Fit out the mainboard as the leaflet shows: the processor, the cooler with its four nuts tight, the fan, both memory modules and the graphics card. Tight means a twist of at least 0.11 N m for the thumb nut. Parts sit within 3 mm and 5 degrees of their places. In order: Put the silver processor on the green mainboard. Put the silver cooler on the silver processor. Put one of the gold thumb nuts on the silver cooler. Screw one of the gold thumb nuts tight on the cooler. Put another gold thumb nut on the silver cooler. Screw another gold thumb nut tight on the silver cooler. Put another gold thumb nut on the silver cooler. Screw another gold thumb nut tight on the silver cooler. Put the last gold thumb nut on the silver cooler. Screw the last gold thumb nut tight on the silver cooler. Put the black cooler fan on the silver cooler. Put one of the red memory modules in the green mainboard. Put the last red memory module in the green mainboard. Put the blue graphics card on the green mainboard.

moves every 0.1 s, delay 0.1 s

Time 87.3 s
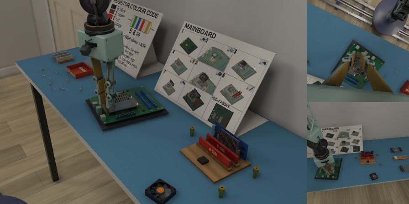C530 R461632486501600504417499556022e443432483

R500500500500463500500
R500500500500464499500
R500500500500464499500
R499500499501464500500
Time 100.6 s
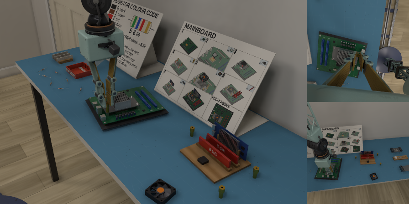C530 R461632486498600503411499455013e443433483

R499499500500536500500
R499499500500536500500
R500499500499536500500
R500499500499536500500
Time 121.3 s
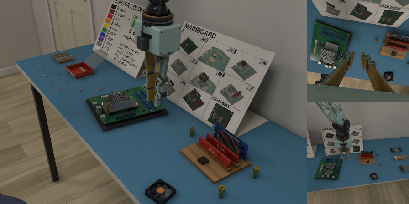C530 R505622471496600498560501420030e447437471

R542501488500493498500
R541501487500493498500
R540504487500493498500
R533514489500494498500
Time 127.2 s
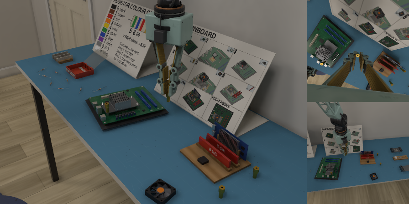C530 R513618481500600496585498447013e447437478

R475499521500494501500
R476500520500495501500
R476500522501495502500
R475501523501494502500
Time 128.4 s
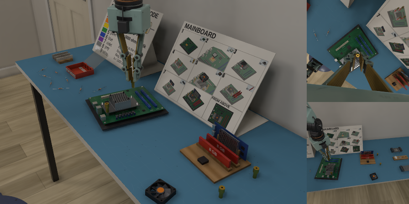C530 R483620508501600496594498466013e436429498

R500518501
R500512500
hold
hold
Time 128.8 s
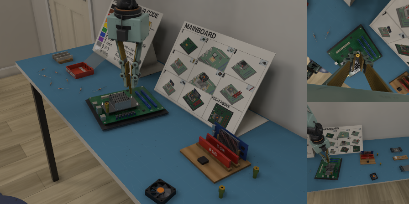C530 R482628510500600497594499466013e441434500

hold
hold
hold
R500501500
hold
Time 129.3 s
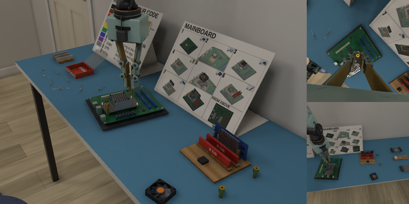C530 R482628510500600497594499466013e441434500

R501502499
hold
R501502499
R500502500
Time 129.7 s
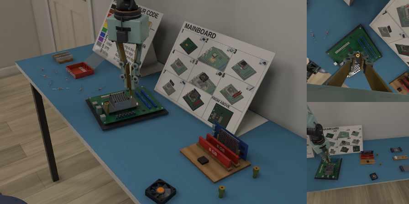C530 R482628509500600497594499466013e441435500

R500503500
R499503500
R499503500
R500502500
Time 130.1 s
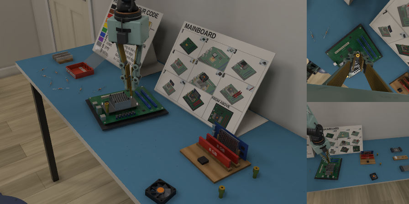C530 R482629509500600497594499466013e442435500

R500502500
R500502500
R500502500
R501501500
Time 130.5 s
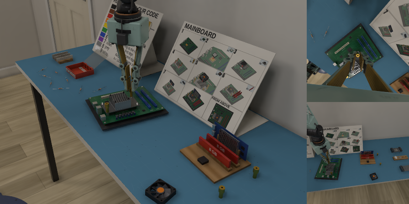C530 R482630509500600497594499466013e443436500

R501502500
R500503500
hold
R500500500
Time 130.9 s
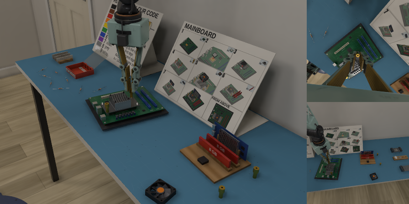C530 R482631509500600497594499466013e443437501

hold
hold
hold
hold
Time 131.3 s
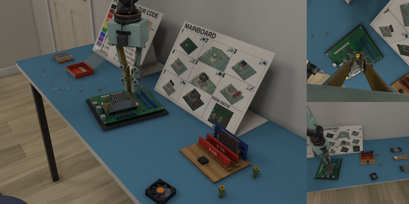C530 R482631509500600497594499466013e443437501

hold
R501500499500500500490
hold
hold
hold
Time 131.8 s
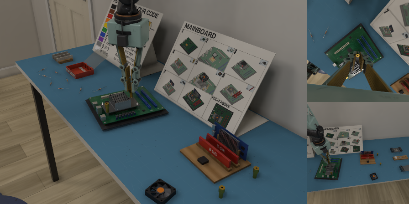C530 R482631509500600497594499466013e443437500

R500499500
hold
hold
hold
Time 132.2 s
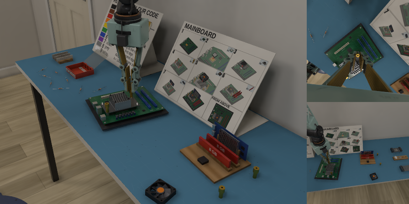C530 R482631509500600497594499466012e443437501

R500499499500503500500
R500499501500509500500
R499499502500514500500
R499499502500516500500
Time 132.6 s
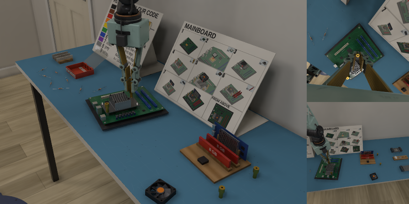C530 R482631509500600497591499458012e443437501

R499499501500516500500
R500499500501516500500
R500499500500516500500
R500499500501516500500
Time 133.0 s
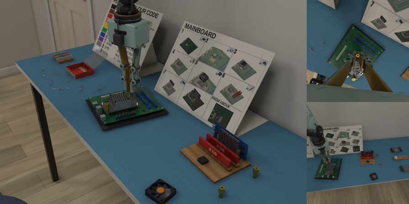C530 R482631509499600497579499438012e443437501

R499499500501516500500
R499499500500516500500
R500499500500516500500
R500499500500516500500
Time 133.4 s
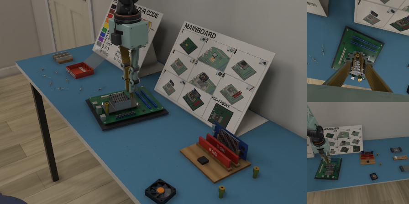C530 R481631509499600497562499422012e443437501

R499499500501516500500
R500499500500516500500
R500499501500516500500
R500499501500515500500
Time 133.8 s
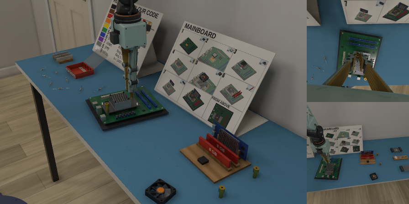C530 R481631509498600498542499409012e443437501

R499499501500515500500
R500499501500516500500
R500499500501513500500
R500499501500507500500
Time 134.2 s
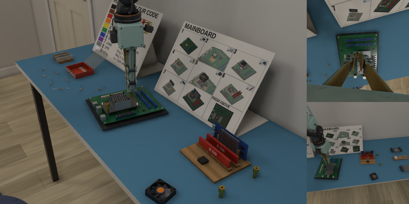C530 R481631509498600498520498402012e443437501

hold
hold
hold
R499499501501506500500
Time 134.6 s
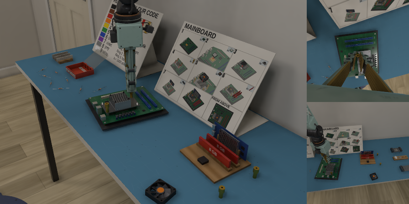C530 R481631509498600498517498401012e443437501

R500500501501521500500
R500500501501532500500
R500500502500537500500
R500499502501537500500
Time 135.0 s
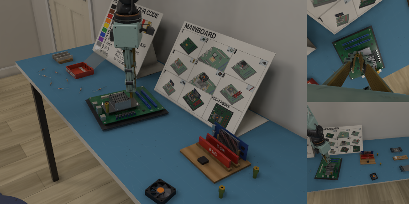C530 R481631509498600499484499401012e443437501

R500499502501537500500
R500499501501538500500
R500499501501538500500
R500498501501537500500
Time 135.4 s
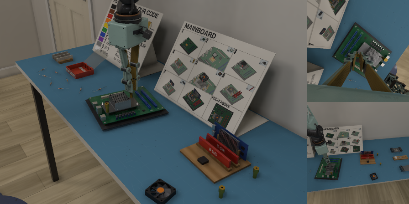C530 R480631510498600500435499424012e443437501

R500498501500537500500
R500498501500537499500
R500499501501538499500
R499499501501538500500
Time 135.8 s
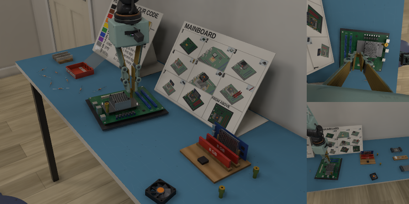C530 R480631510499600501405499468012e443437501

R500499501501537500500
R500499501500537500500
R500499501500537500500
R499499501500537500500
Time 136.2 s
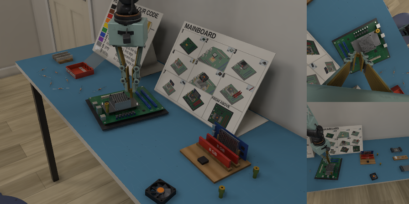C530 R480631511500600502402500522012e443437501

R499499501501538499500
R499499501501538499500
R500499501500533500500
R500499501500519501500
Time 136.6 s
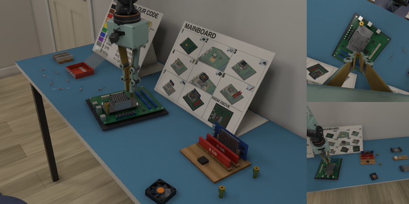C530 R481631511502600502428500569012e443437501

hold
hold
R500500500500500500515
R500500500499500501509
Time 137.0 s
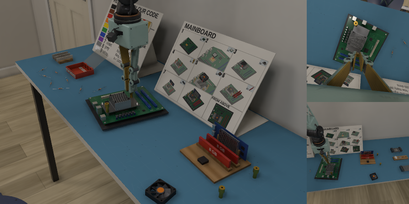C530 R481631511502600502436499577012e443437500

hold
hold
hold
hold
hold
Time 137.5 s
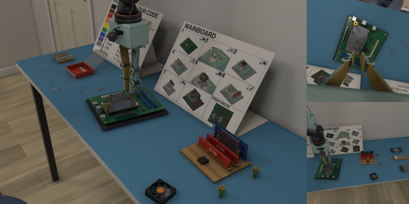C530 R481631511501600502436499577022e443437501

R500500500500489500500
R500500500500475500500
R500500500500466500500
R500500500500464500500
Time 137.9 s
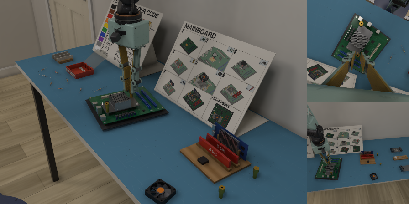C530 R481631511501600502420499560022e443437501

R500500500500464500500
R500500500500464500500
R500500500500464500500
R501500500500464500500
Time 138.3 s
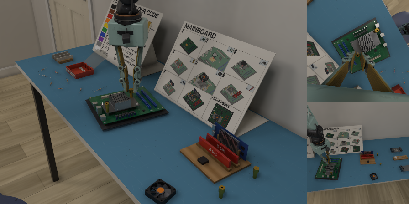C530 R480631511500600502401499511022e443437501

R501500500500464500500
R500500500500464500500
R500500501500464500500
R500500500500464500500
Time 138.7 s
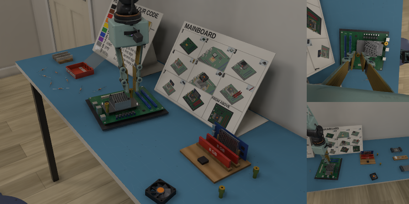C530 R480631510499600502409499459022e443437501

R500500500500465500500
R500500500500465500500
R500500500500464500500
R501500499500464500500
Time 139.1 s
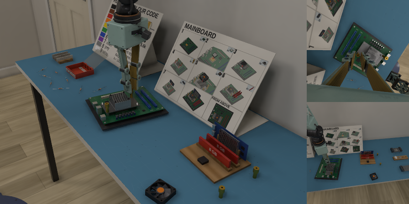C530 R480631510498600501441499419022e443437501

R500500499499464500500
R500500500499464500500
R500500501500464500500
R500500500500464500500
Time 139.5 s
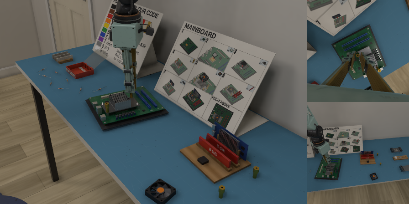C530 R480631509498600499490499400022e443437501

R500500500500464500500
R500500500500464500500
R500500500500464500500
R500500500500466500500
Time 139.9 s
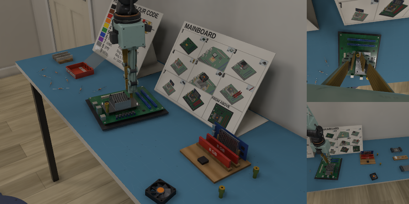C530 R481631509499600498542499409022e443437501

R500500500500478500500
R500500499500491500500
hold
hold
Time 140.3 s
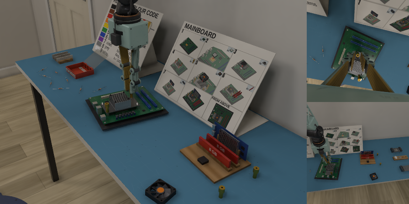C530 R481631509499600498565499424022e443437500

hold
R500500500500501500478
hold
hold
hold
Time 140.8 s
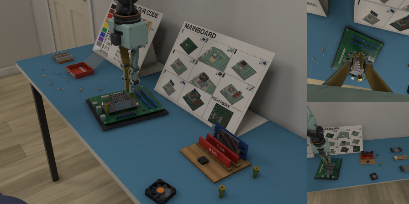C530 R481631509499600498564499423013e443437500

hold
hold
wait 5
R500500500500506500500
R500500500500520500500
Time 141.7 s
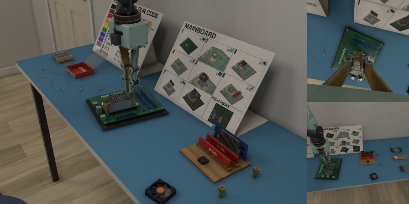C530 R481631509499600498563499423012e443437500

R500500500500531500500
R500500500500536500500
R500500500500536500500
R500500500500536500500
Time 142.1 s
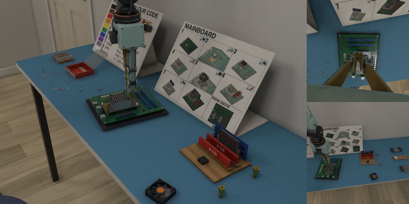C530 R481632509498600498524499403012e443437501

R500500500500536500500
R500500500500536500500
R500500500500536500500
R500500500500536500500
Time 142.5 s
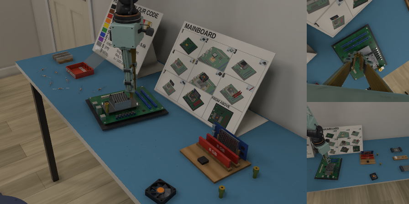C530 R480632509498600499472499404012e443437501

R500500500501536500500
R500500500501536500500
R500500500500536500500
R500500500500536500500
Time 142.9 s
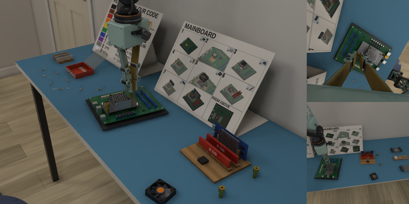C530 R480632510498600501427499431012e443437501

R500500500500536500500
R500500500500536499500
R500500500500536499500
R500499500500536500500
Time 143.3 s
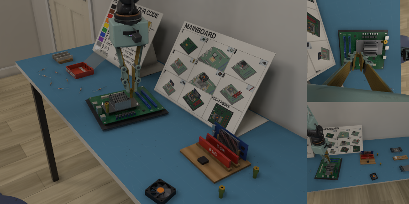C530 R480632510499600501403500477012e443437501

R500499500501536500500
R500499500500536500500
R500499500500536499500
R500499500500536500500
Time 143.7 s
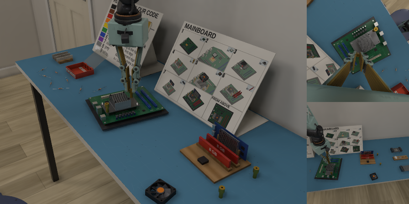C530 R480632511500600502404499529012e443437501

R500499500500536500500
R500499500500536500500
R499499500500527499500
R500499500500513499500
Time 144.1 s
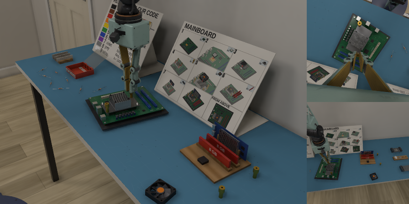C530 R481632511501600502432500573012e444437501

hold
R500499500500500501500
hold
hold
